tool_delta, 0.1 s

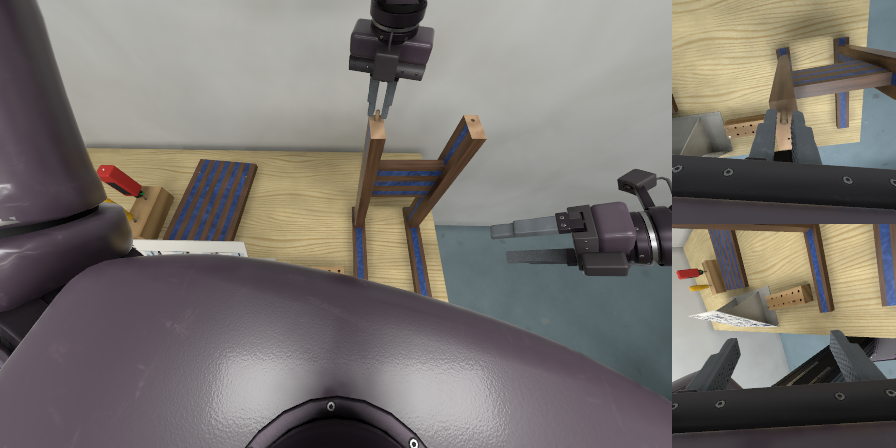R 280 345 126, -69 70 18, 68 71 -18, 90. L 78 283 371, 0 100 0, 97 0 -25, 14. Base. Camera 728, 0 90 43, 100 0 0

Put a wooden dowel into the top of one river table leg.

R500500500 L500500489500500500500 B500500500
